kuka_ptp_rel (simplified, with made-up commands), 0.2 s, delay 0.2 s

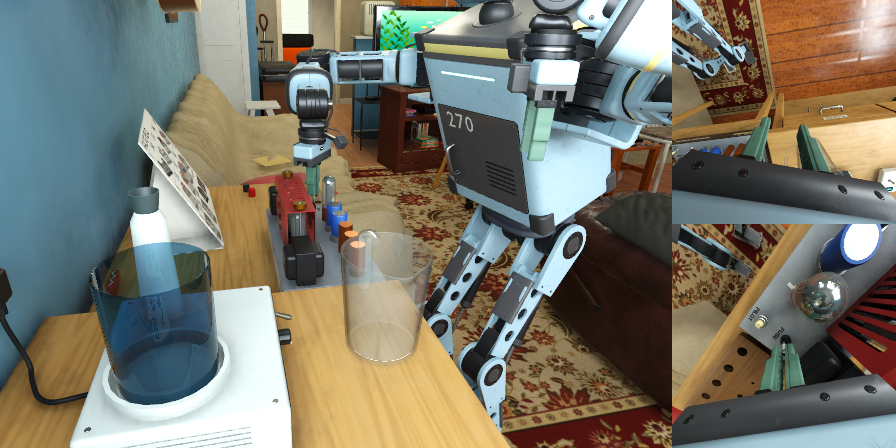R joints 109 43 -99 113 -95 81 -59, 441 -178 113, 0 0 -100, 77 64 0, 5. L joints 129 78 -78 127 -68 111 -161, 330 361 333, 0 0 -100, 57 82 0, 38. Torso joints 449. Base. Camera 869 819 496, -41 -82 -40, -90 44 1

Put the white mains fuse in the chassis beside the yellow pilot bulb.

R: PTP_REL {A1 -0.02, A2 -0.35, A3 0.05, A4 -0.01, A5 -0.03, A6 0.06, A7 0.35}
R: GRIP(0.5)
L: PTP_REL {A1 0.02, A2 0.11, A3 0.02, A4 0.06, A5 0.02, A6 0.00, A7 -0.04}
